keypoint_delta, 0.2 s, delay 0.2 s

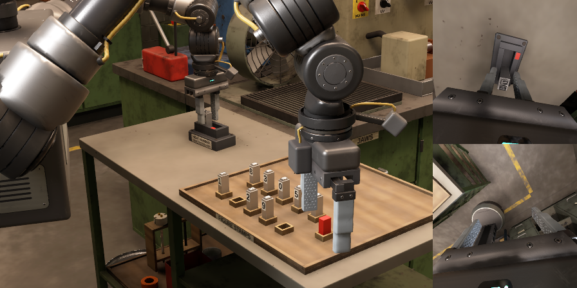R 125 420 813, 0 100 0, 20 0 -98, 110. L -45 589 1760, 0 100 0, -78 0 -63, 35. Camera 1510, -1 35 94, 100 4 0

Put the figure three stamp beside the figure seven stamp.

R500500500 L504458481500499501500499501
